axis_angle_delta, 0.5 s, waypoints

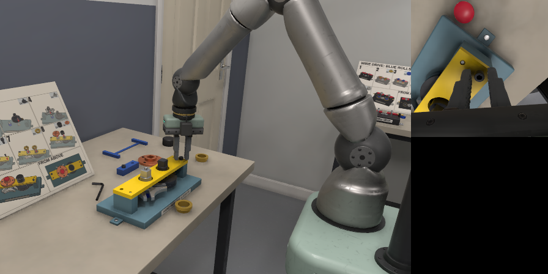R 517 -50 946, 0 1 -100, -76 -66 0, 20. Camera 52 833 1360, 38 -86 -33, -90 -43 8

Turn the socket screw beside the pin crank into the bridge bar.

position: 0.0 0.1 0.0; rotation: 0.00 -0.02 1.00 22.9
